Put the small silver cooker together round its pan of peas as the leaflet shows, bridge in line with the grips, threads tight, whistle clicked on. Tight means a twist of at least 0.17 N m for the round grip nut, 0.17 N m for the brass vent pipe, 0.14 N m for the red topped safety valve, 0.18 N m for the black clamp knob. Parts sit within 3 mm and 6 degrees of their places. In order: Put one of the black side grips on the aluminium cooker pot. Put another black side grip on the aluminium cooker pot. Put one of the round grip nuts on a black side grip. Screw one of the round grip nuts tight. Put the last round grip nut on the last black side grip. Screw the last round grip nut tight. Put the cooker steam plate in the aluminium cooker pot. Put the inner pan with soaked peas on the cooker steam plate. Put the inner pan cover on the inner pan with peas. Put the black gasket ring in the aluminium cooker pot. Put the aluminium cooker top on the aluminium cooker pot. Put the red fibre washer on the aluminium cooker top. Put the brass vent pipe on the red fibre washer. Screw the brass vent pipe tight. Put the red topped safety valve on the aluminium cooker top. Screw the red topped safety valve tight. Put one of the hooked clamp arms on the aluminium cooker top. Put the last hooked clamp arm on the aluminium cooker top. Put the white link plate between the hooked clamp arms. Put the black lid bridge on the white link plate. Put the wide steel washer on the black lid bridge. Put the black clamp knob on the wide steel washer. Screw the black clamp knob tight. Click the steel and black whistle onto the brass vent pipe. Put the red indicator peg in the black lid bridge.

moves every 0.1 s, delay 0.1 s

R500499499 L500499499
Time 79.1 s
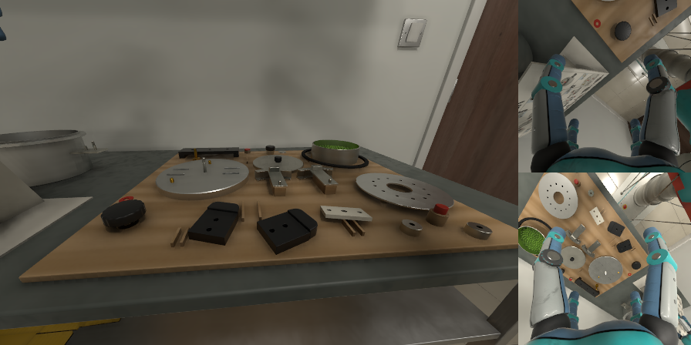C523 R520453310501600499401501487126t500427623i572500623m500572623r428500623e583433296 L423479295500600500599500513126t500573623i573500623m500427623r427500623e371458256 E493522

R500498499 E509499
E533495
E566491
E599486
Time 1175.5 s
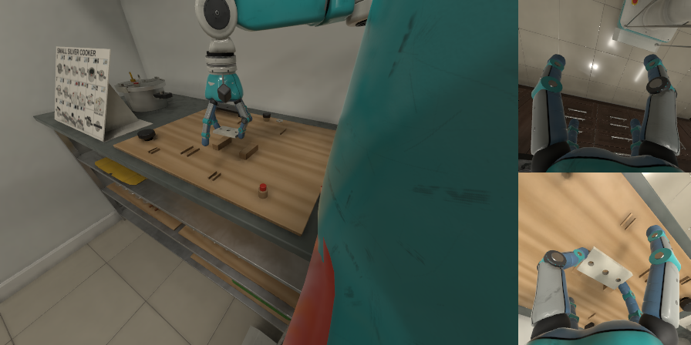C538 R482545352500600499415500553064t500462623i576500622m500539623r415500618e554481360 L414536192500600499587501550126t500573623i573500623m500427623r427500623e406467121 E440538

R508492513500485500500
R509492514500485500500
R510492513500485500500
R510491512500485500500
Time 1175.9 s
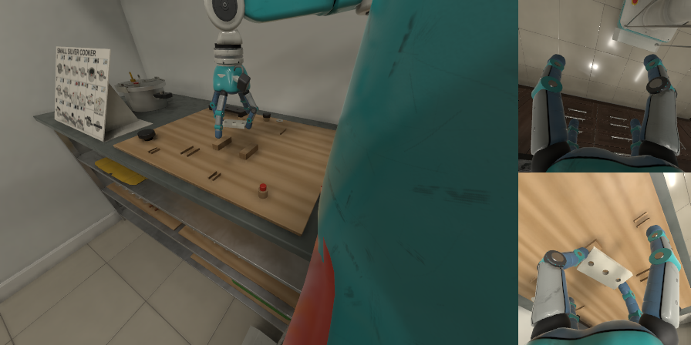C538 R485542358500600499406501535064t500462623i576500622m500539623r415500618e557478360 L414536192500600499587501550126t500573623i573500623m500427623r427500623e406467121 E440538

R510491513500485500500
R509491513500485500500
R508491512500485500500
R508491512501485500500
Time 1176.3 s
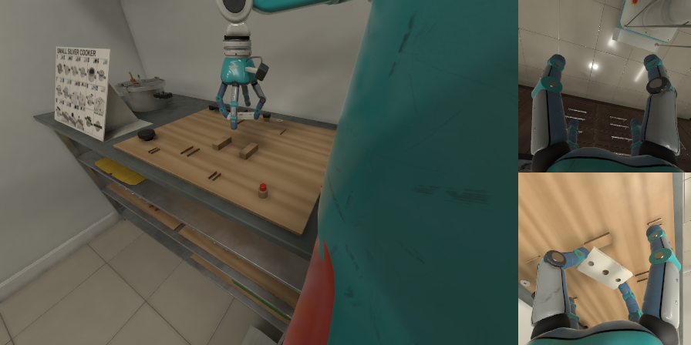C538 R489539363500600499401501513064t500462623i576500622m500539623r415500618e561473360 L414536192500600499587501550126t500573623i573500623m500427623r427500623e406467121 E440538

R509491512501485500500
R509491512500485500500
R509490513500485500500
R508490512500484500500
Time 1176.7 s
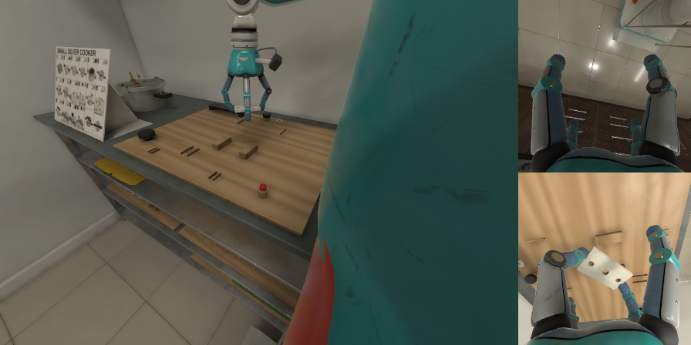C538 R492536368500600500401500490064t500462623i576500622m500539623r415500618e564470359 L414536192500600499587501550126t500573623i573500623m500427623r427500623e406467121 E440538

R509491512500485500500
R510492512500485500500
R510493513500485500500
R510494514500485500500
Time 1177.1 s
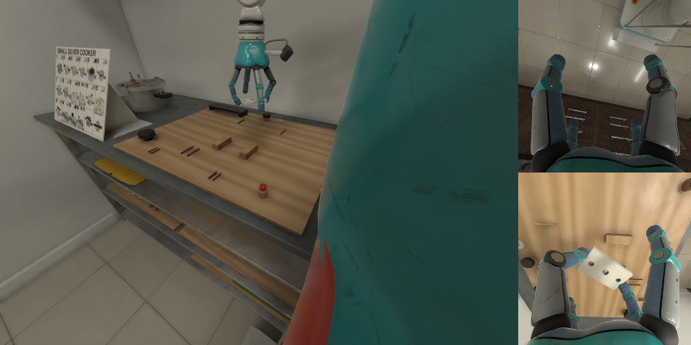C538 R496533374501600500406500467064t500462623i576500622m500539623r415500618e566466358 L414536192500600499587501550126t500573623i573500623m500427623r427500623e406467121 E440538

R510494514500485500500
R509493513501485500500
R508493513501485500500
R508493514500485500500
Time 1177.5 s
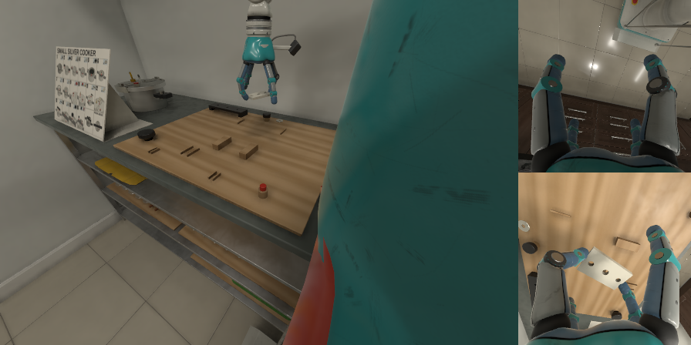C538 R500531380501600500416500446064t500462623i576500622m500539623r415500618e568464357 L414536192500600499587501550126t500573623i573500623m500427623r427500623e406467121 E440538

R508494513500484499500
R508494512500485500500
R507494511500487500500
R507495510500488500500
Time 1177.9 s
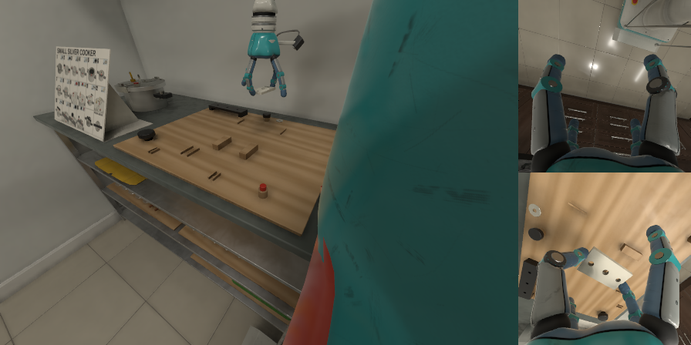C538 R503529385501600500430501429064t500462623i576500622m500539623r415500618e569463357 L414536192500600499587501550126t500573623i573500623m500427623r427500623e406467121 E440538

R506496509500490500500
R506497507501492500500
R505497505501494500500
R504497504500496500500
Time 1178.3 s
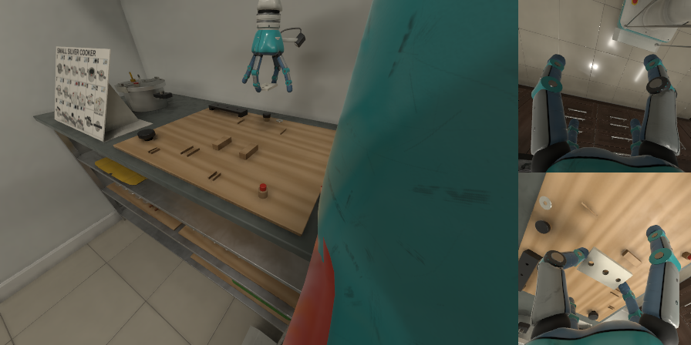C538 R506528389501600501442501419064t500462623i576500622m500539623r415500618e570462356 L414536192500600499587501550126t500573623i573500623m500427623r427500623e406467121 E440538

R503498503500498500500
hold
R500498500500500500500
R500498499
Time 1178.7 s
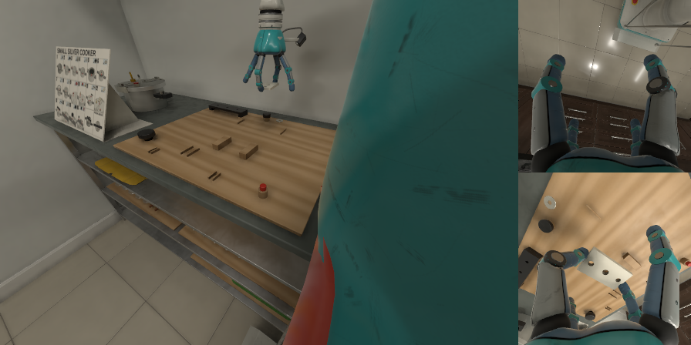C538 R507527391501600501445501416064t500462623i576500622m500539623r415500618e570462356 L414536192500600499587501550126t500573623i573500623m500427623r427500623e406467121 E440538

hold
B503500500
B509500500
B515500500
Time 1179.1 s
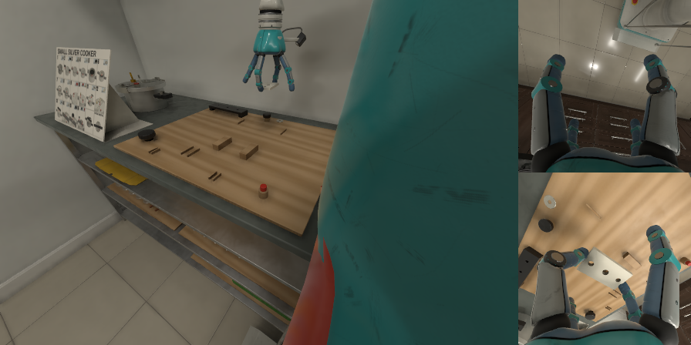C538 R506527391501600501445501416064t500462623i576500622m500539623r415500618e568462357 L413536192499600499587501550126t500573623i573500623m500427623r427500623e404467122 E440538

B521500499
B527500498
B533500497
L500499500 B539500497
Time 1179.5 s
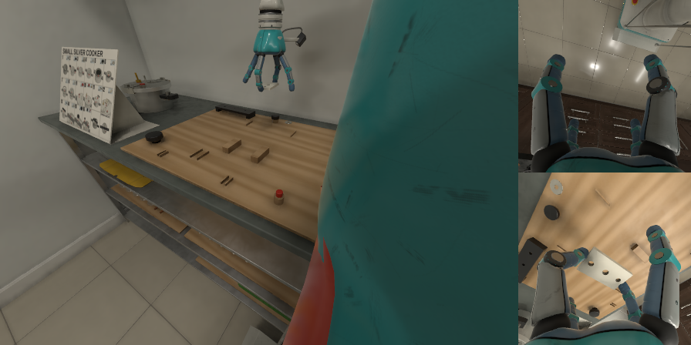C538 R506528392501600501445501416064t500462623i576500622m500539623r415500618e571462357 L413536193499600499587501550126t500573623i573500623m500427623r427500623e406467122 E440538

B544500497
B549500496
B553499496
B558499496
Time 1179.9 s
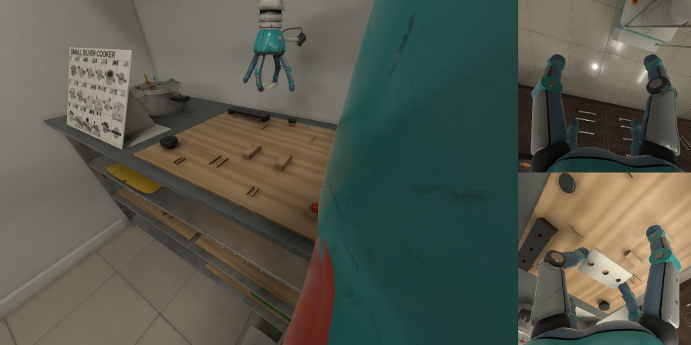C537 R506527395501600501444501417064t500462623i576500622m500539623r415500618e571461359 L410535197499600499587501549126t500573623i573500623m500427623r427500623e404466126 E440538

B562499496
B565499496
B567499496
B570499497
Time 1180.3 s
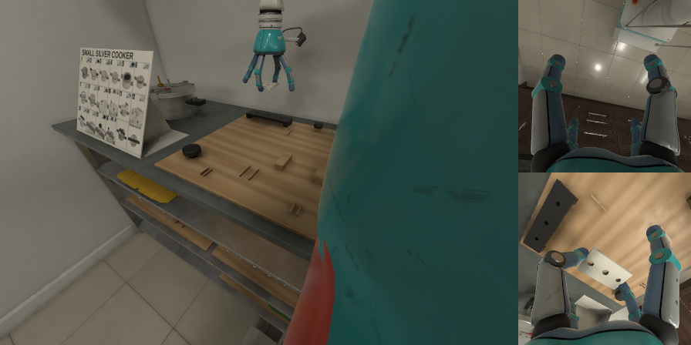C539 R504529392501600501445501416064t500462623i576500622m500539623r415500618e571463356 L411537193500600499586501550126t500573623i573500623m500427623r427500623e407468121 E440538

B572498498
B573498499
B573498501
B573499502
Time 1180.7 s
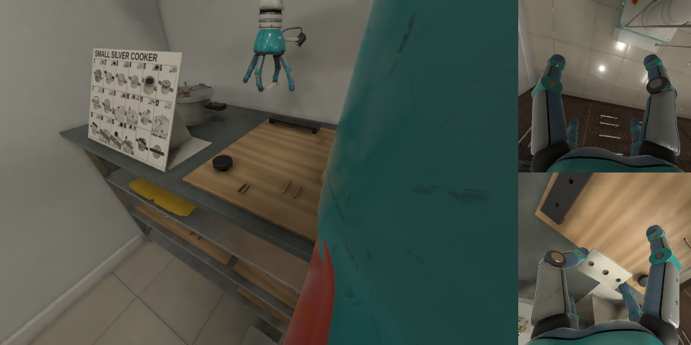C538 R503527393501600501446501416064t500462623i576500622m500539623r415500618e570461357 L412535193500600499586501551126t500573623i573500623m500427623r427500623e408466121 E440538

B573499503
B571499503
B569499503
B568499502
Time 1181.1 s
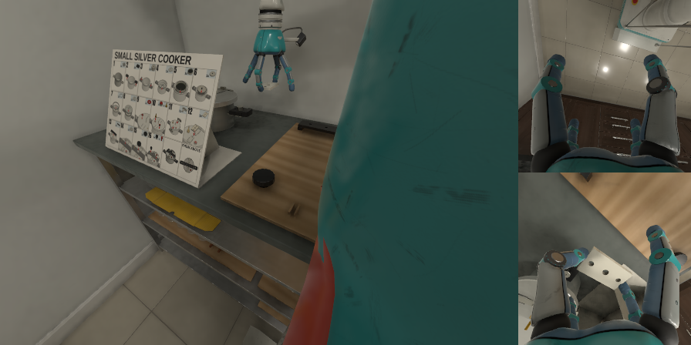C538 R502529394501600501446501416064t500462623i576500622m500539623r415500618e569463358 L412537194500600499586501551126t500573623i573500623m500427623r427500623e408468121 E440538

B565499502
B562499502
B558499502
B554499501
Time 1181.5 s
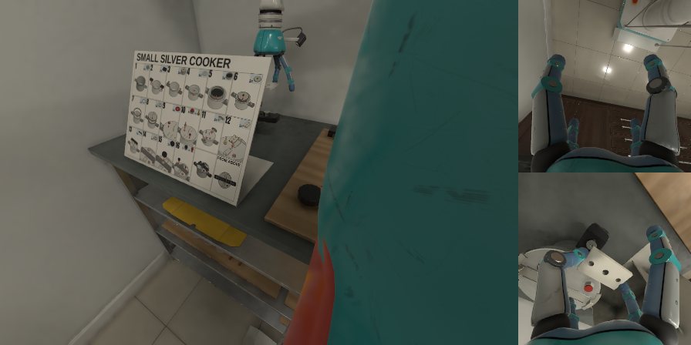C538 R502526393501600501446501416064t500462623i576500622m500539623r415500618e569461358 L412535193500600499586501551126t500573623i573500623m500427623r427500623e407466121 E440538

B549500502
B544500503
B538500503
B533500503
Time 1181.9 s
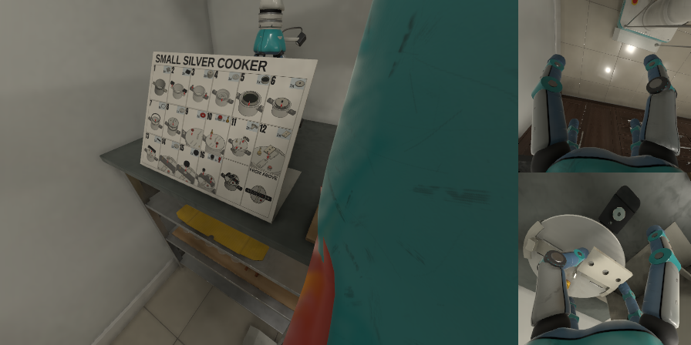C538 R504528393501600501445501416064t500462623i576500622m500539623r415500618e567462358 L411536194500600499587501550126t500573623i573500623m500427623r427500623e403467123 E440538

B528500503
B522500503
B515500503
B508500503
